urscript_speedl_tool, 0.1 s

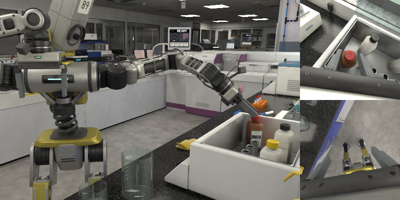R -317 146 751, 0 100 0, -99 0 -14, 110. L 373 240 894, 73 64 -25, -32 0 -95, 46. Camera 416, 0 22 98, 100 0 0

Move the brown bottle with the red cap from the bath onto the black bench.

speedl(in_tool([0.000, 0.000, 0.000, 0.00, 0.00, 0.00]), a=5) # right
rq_move(0) # right
speedl(in_tool([-0.016, 0.001, 0.055, 0.00, 0.00, 0.00]), a=5) # left
rq_move(149) # left
